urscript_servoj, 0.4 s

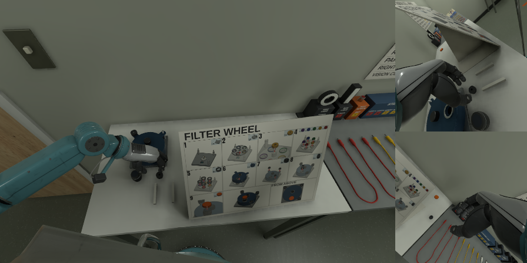R joints 40 57 5 99 71 -98 -11, 467 -438 343, 0 0 -100, 92 39 0, 34, tips 15 22 125, 24 72 125, 6 71 125. L joints 9 50 -26 118 64 -61 -30, 358 211 71, 0 0 -100, -45 89 0, 36, tips 15 -22 124, 24 -72 125, 6 -73 125. Torso joints 370. Base. Head 10 52. Camera 121 14 619, 60 11 -79, 18 -98 0
servoj([0.6962, 0.9894, 0.0888, 1.7357, 1.2427, -1.7144, -0.1937]) # right
rq_move(163) # right
set_thumb([0.015, 0.022, 0.125]) # right
set_index([0.024, 0.072, 0.125]) # right
set_middle([0.006, 0.071, 0.125]) # right
servoj([0.1610, 0.8766, -0.4584, 2.0552, 1.1121, -1.0573, -0.5215]) # left
rq_move(160) # left
set_thumb([0.015, -0.022, 0.124]) # left
set_index([0.024, -0.072, 0.125]) # left
set_middle([0.006, -0.073, 0.125]) # left
set_torso([0.370])
set_base([0.000, 0.000, 0.0000])
set_head([0.1807, 0.9094])

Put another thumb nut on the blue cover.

servoj([0.6967, 0.9888, 0.0883, 1.7326, 1.2427, -1.7134, -0.1958]) # right
set_thumb([0.015, 0.022, 0.124]) # right
servoj([0.1987, 0.8166, -0.5077, 1.9830, 1.0926, -1.0542, -0.5668]) # left
set_middle([0.006, -0.072, 0.124]) # left
